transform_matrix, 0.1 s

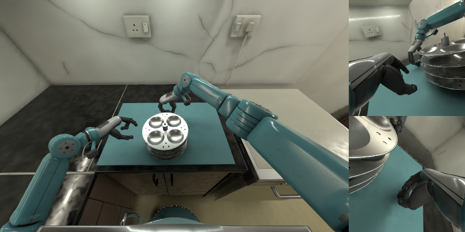R 599 37 43, 0 0 -100, 18 98 0, 25, tips 16 26 124, 24 65 125, 7 66 125. L 446 185 83, 22 -58 -79, -87 24 -42, 25, tips 16 -19 125, 16 -74 126, 6 -43 74. Base. Head 0 48. Camera 148 0 510, 67 0 -74, 0 -100 0
right matrix: -0.984 0.176 0.003 0.599 0.176 0.984 0.002 0.037 -0.003 0.002 -1.000 0.043; gripper: 0.025; thumb: 0.016 0.026 0.124; index: 0.024 0.065 0.125; middle: 0.007 0.066 0.125
left matrix: -0.433 -0.874 0.221 0.446 -0.781 0.241 -0.577 0.185 0.451 -0.423 -0.786 0.083; gripper: 0.025; thumb: 0.016 -0.019 0.125; index: 0.016 -0.074 0.126; middle: 0.006 -0.043 0.074
base: 0.000 0.000 0.000
head: 0.000 0.837

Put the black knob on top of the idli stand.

right matrix: -0.985 0.171 0.003 0.599 0.171 0.985 0.001 0.036 -0.003 0.002 -1.000 0.078; gripper: 0.010; thumb: 0.017 0.040 0.120; index: 0.023 0.058 0.123; middle: 0.006 0.058 0.122
left matrix: -0.433 -0.874 0.221 0.446 -0.780 0.241 -0.577 0.185 0.451 -0.422 -0.786 0.083; middle: 0.006 -0.044 0.074
